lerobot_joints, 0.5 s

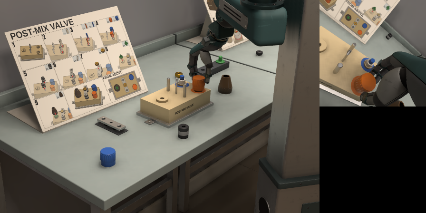R joints -23 63 132 -45 0, 376 149 98, -12 -5 -99, 91 39 -13, 35, tips 15 24 124, 22 77 126, 4 73 125. Torso joints 928. Base. Camera -1076 645 731, 87 -22 -43, -24 -97 1
{"j1.pos": -22.7, "j2.pos": 63.3, "j3.pos": 132.1, "j4.pos": -44.9, "j5.pos": -0.4, "grip.pos": 37, "thumb_x.pos": 15.2, "thumb_y.pos": 24.3, "thumb_z.pos": 124.2, "index_x.pos": 22.1, "index_y.pos": 76.9, "index_z.pos": 126.2, "middle_x.pos": 3.7, "middle_y.pos": 72.7, "middle_z.pos": 125.2, "t1.pos": 928.2, "forward.pos": 0.0, "left.pos": 0.0, "turn_left.pos": 0.0}

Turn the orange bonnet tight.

{"j1.pos": -23.6, "j2.pos": 62.7, "j3.pos": 129.6, "j4.pos": -41.2, "j5.pos": -0.2, "grip.pos": 36, "thumb_x.pos": 15.5, "thumb_y.pos": 20.3, "thumb_z.pos": 125.1, "index_x.pos": 20.9, "index_y.pos": 70.5, "index_z.pos": 125.8, "middle_x.pos": 4.0, "middle_y.pos": 71.0, "middle_z.pos": 125.5, "t1.pos": 928.1, "forward.pos": 0.1, "left.pos": 0.0, "turn_left.pos": 0.0}
